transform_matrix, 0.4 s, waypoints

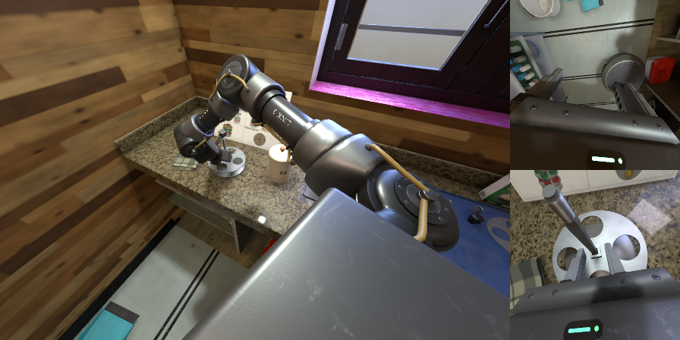R 631 -356 65, 35 -58 -74, -86 -52 0, 36. L 337 459 241, 0 0 -100, 0 -100 0, 110. Base. Head -43 47. Camera 108 -54 602, 50 -47 -73, -68 -73 0
right matrix: 0.382 -0.856 0.349 0.631 -0.628 -0.517 -0.581 -0.356 0.678 0.002 -0.735 0.065; gripper: 0.036
left matrix: 1.000 0.000 0.000 0.337 0.000 -1.000 0.000 0.459 0.000 0.000 -1.000 0.241; gripper: 0.110
base: 0.000 0.000 0.000
head: -0.752 0.819

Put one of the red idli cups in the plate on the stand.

right matrix: 0.382 -0.856 0.348 0.623 -0.629 -0.517 -0.581 -0.344 0.677 0.003 -0.736 0.081; gripper: 0.064
head: -0.750 0.820
